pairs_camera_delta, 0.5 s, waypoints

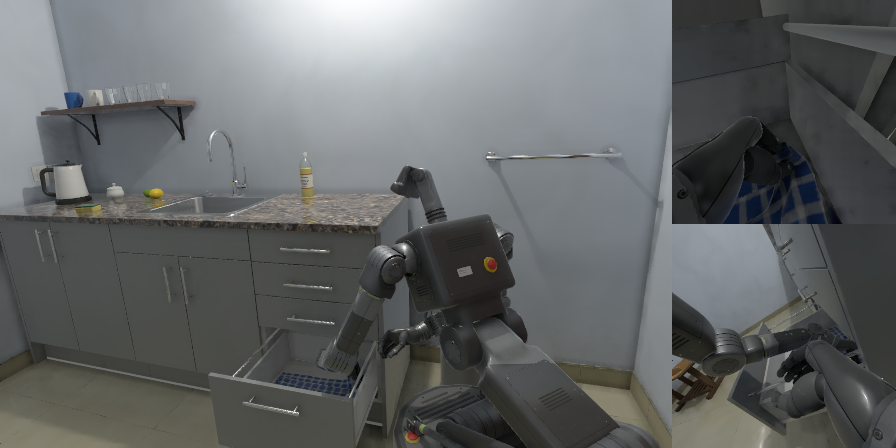R 173 442 1356, -57 54 -61, -77 -11 62, 21, tips 15 28 124, 21 64 125, 4 65 125, -12 65 122, -28 67 109. L 105 651 1631, 54 84 9, -31 29 -91, 0, tips 14 -37 125, 17 -52 126, 4 -48 126, -13 -47 122, -27 -49 109. Camera 1250, -6 -97 -24

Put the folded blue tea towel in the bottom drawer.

R: position x=+0 y=+0 z=+1 grip=+1 thumb thumb_x=+0 thumb_y=+0 thumb_z=+0 middle middle_x=+0 middle_y=+0 middle_z=+0 ring ring_x=+0 ring_y=+0 ring_z=+0 little little_x=+0 little_y=-1 little_z=+1 | L: position x=+0 y=+3 z=+5 rotation rx=-0.1 ry=+0.0 rz=+0.7 thumb thumb_x=+3 thumb_y=-26 thumb_z=-11 index index_x=+2 index_y=+15 index_z=-6 middle middle_x=+1 middle_y=+8 middle_z=-4 ring ring_x=+0 ring_y=+0 ring_z=+0 little little_x=+0 little_y=+0 little_z=+0
